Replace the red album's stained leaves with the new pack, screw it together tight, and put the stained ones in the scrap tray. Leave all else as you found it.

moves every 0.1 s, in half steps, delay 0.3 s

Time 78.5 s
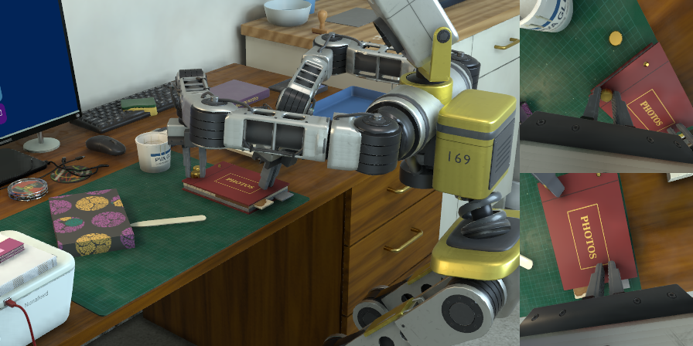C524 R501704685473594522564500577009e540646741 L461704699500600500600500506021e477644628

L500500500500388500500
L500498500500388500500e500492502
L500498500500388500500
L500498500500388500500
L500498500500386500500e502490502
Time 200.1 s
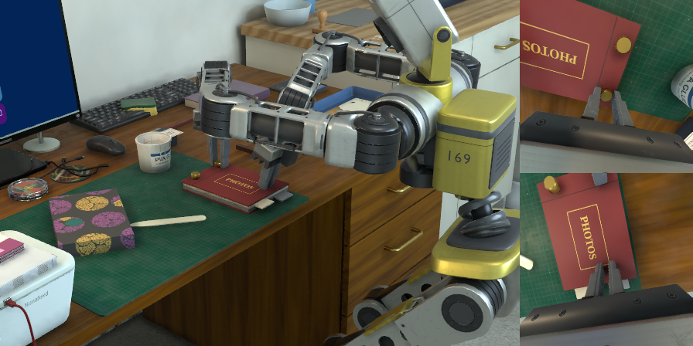C524 R500704685473594522564500577010e540644741 L474704714500600500426500567021e481646642

L500502500500614500500
L500500500500614498500
L500500500500612500500e500498500
L500500500500612500500
L500500500500612500500
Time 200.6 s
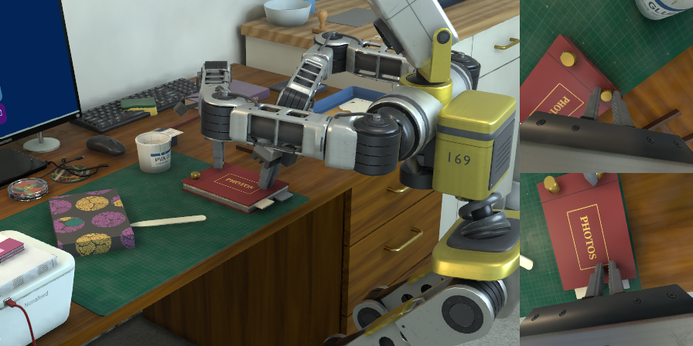C524 R500704685473594522564500577010e540645741 L474704714500600500521500598021e481647642

L500500500500612500500
L500500500500614500500e500498500
L500500500500614500500
L500500500500612500500
L500500500500612500500
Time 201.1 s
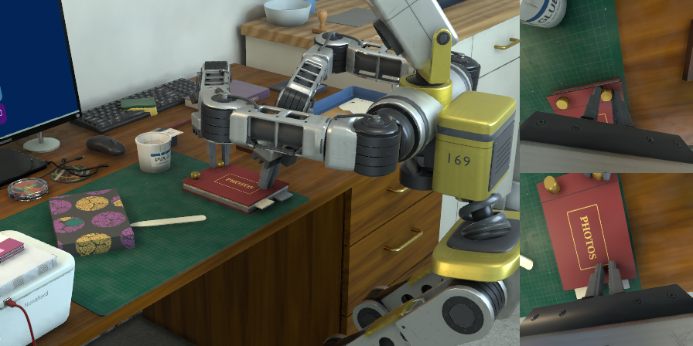C524 R500704685473594522564500577010e540645741 L474704714500600500595500532021e481648642

L500500500500612500500e500498502
L500500500500612500500
L500500500500614500500
L500500500500614500500e500498502
L500500500500612500500
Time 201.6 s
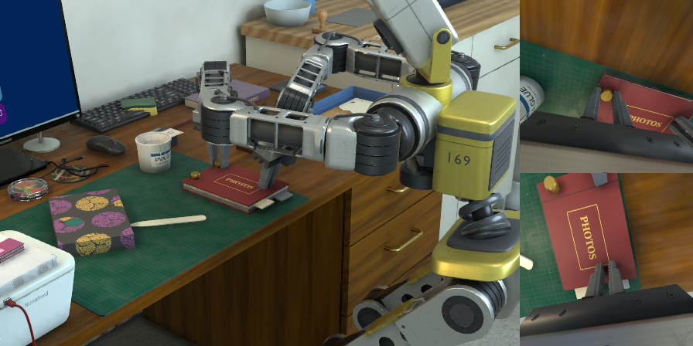C524 R500704685473594522564500577010e540645741 L474704714500600500575500434021e481648642

L500500500500612500500
L500500500500612500500
Re500506500 L500500500500614500500e500498500
L500500500500614500500
L500500500500610500500
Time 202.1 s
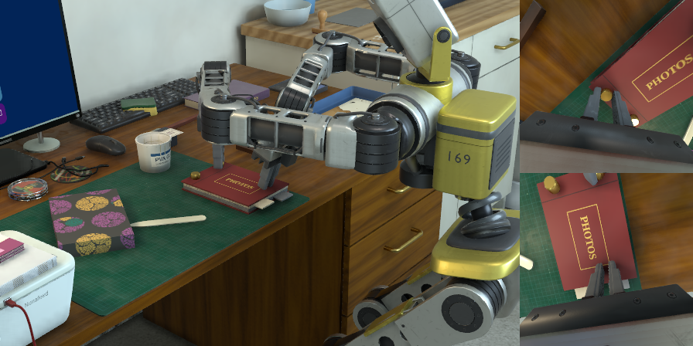C524 R500704685473594522564500577010e540644741 L474704714500600500480500402021e481649642

L500500500500594500500
L500500500500572500515
L500500500500542500510e500494500
hold
hold
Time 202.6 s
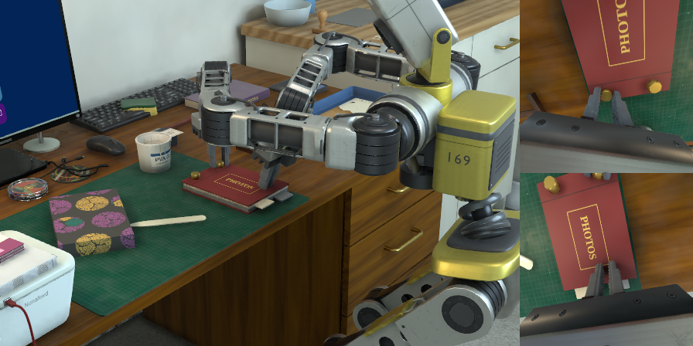C524 R500704685473594522564500577010e540645741 L474704714500600500407500463021e481649642

L498502500
hold
hold
hold
L500500500500472500500
L500500500500440500500
